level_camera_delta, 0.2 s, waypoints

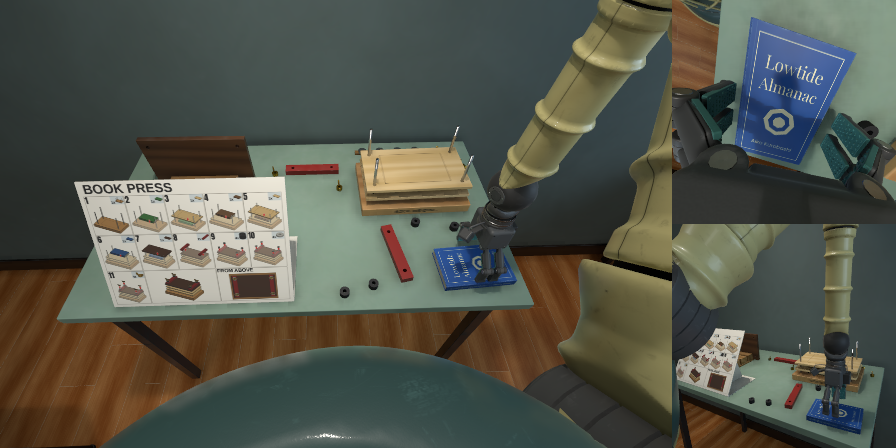R 344 681 429, 1 100 -5, -10 6 99, 112. Head -14 52. Camera 723, 0 79 62, 100 0 0

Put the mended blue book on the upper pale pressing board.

R500511500500500500500
